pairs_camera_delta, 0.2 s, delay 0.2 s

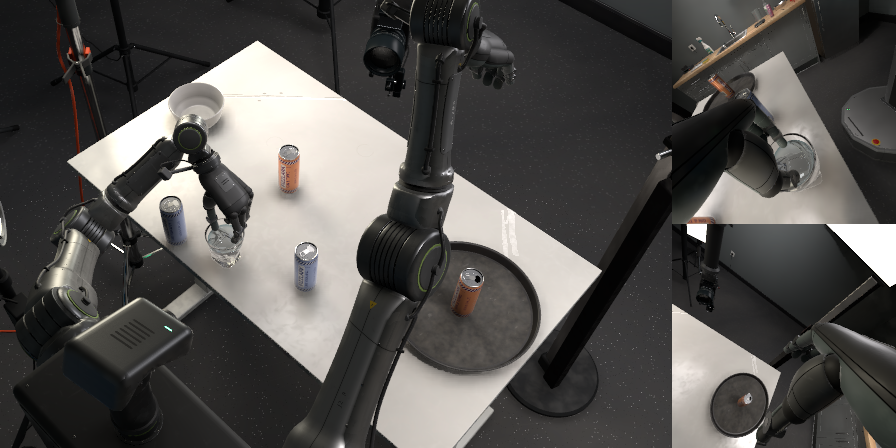R 191 -206 1224, -5 61 79, 67 -57 48, 114, tips 18 -13 147, 25 124 148, 5 125 149, -15 125 145, -33 123 122. L -255 17 1770, -11 67 74, -81 -49 32, 24, tips 17 -27 148, 18 -84 149, 8 -52 86, -11 -48 77, -26 -47 69. Camera 1534, 5 -60 -80

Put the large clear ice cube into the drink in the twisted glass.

R: position x=+0 y=+0 z=+0 rotation rx=+0.1 ry=+0.0 rz=+0.0 | L: position x=+7 y=-33 z=-64 grip=+1 thumb thumb_x=+0 thumb_y=+1 thumb_z=+0 index index_x=+0 index_y=-1 index_z=+0 middle middle_x=+0 middle_y=+0 middle_z=+1 ring ring_x=+0 ring_y=+0 ring_z=+1 little little_x=+0 little_y=+0 little_z=+2
